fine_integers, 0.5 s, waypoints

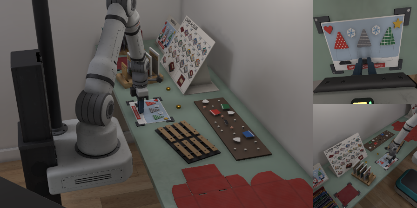R 316 377 18, 0 1 -100, -1 -100 -1, 14. Base. Camera -108 -1360 1035, 24 84 -48, 96 -28 0
31601,37702,1813,-31342,118,-66,1405,0,0,0

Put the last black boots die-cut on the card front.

38296,33388,5602,-31324,495,-70,5008,1,2,0
